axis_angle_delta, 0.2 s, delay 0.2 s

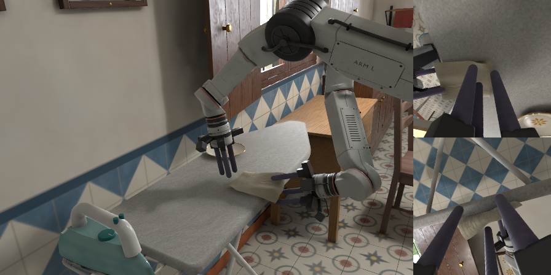R 543 58 880, 94 0 -35, -17 87 -47, 69. L 690 113 937, -18 -2 -98, 98 7 -18, 30. Camera 157 949 1411, 55 -76 -34, -82 -57 -7

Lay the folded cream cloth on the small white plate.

right position: 0.1 1.2 0.2; rotation: -0.01 -1.00 -0.02 3.0; gripper: 5.7
left position: -3.5 -2.6 -3.2; rotation: 0.08 -1.00 0.02 10.0; gripper: 4.1
